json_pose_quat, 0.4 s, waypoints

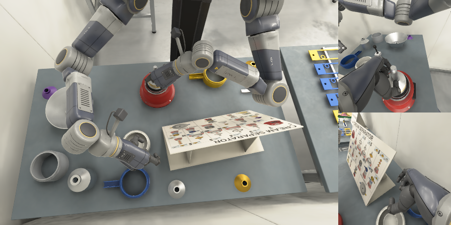R 543 -102 172, -37 29 -88, 64 77 -2, 32, tips 16 14 108, 15 79 109, 6 44 74, -10 40 66, -21 39 60. L 249 -119 151, -38 -31 -87, -65 76 1, 12, tips 16 -27 107, 18 -63 108, 7 -45 63, -10 -43 56, -22 -41 51. Base. Camera 626 -42 791, -33 -1 -94, -9 100 2
{"right": {"position": [0.543, -0.102, 0.172], "rotation": [0.232, -0.333, -0.911, -0.074], "gripper": 0.032, "thumb": [0.016, 0.014, 0.108], "index": [0.015, 0.079, 0.109], "middle": [0.006, 0.044, 0.074], "ring": [-0.010, 0.040, 0.066], "little": [-0.021, 0.039, 0.060]}, "left": {"position": [0.249, -0.119, 0.151], "rotation": [0.238, 0.336, -0.908, 0.080], "gripper": 0.012, "thumb": [0.016, -0.027, 0.107], "index": [0.018, -0.063, 0.108], "middle": [0.007, -0.045, 0.063], "ring": [-0.010, -0.043, 0.056], "little": [-0.022, -0.041, 0.051]}, "base": [0.000, 0.000, 0.000]}

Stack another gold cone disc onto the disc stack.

{"right": {"gripper": 0.033, "thumb": [0.015, 0.014, 0.109], "little": [-0.021, 0.039, 0.059]}, "left": {"position": [0.284, -0.073, 0.186], "rotation": [0.240, 0.342, -0.904, 0.096], "gripper": 0.033, "thumb": [0.015, -0.013, 0.109], "index": [0.016, -0.080, 0.109], "middle": [0.007, -0.044, 0.069], "ring": [-0.010, -0.041, 0.061], "little": [-0.021, -0.040, 0.056]}}
